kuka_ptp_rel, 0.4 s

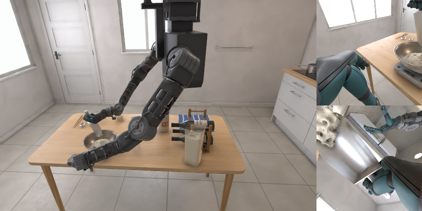R joints 35 39 -83 88 -77 -43 31, 594 -135 292, 96 -25 10, 26 95 -15, 0, tips 17 52 121, 25 53 126, 5 40 119, -10 43 56. L joints 35 19 -50 42 106 -36 -51, 592 125 124, -11 -45 -89, -86 50 -14, 96, tips 15 12 123, 21 -106 124, 4 -106 125, -13 -107 122. Torso joints 652. Base. Camera 263 996 889, -13 -89 -44, -99 15 -2

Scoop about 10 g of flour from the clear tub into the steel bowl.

R: PTP_REL {A1 -0.54, A2 0.30, A3 -0.29, A4 -0.55, A5 -3.37, A6 -1.92, A7 3.89}
